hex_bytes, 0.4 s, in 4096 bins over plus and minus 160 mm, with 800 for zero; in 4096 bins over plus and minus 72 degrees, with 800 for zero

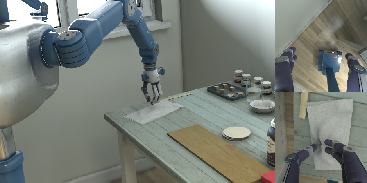R 8 710 1837, -2 100 2, 65 3 -76, 19, tips 0 -19 145, 12 17 146, -12 17 146. L -484 530 2032, 0 100 0, 95 0 -31, 126, tips 0 75 145, 12 -74 147, -12 -74 147. Camera 759, -3 34 94, 100 8 0

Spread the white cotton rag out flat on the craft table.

80A7E795180E7FC7FEB1A80080080080080F80280080F802800800800800800800000800800800800800800800800800
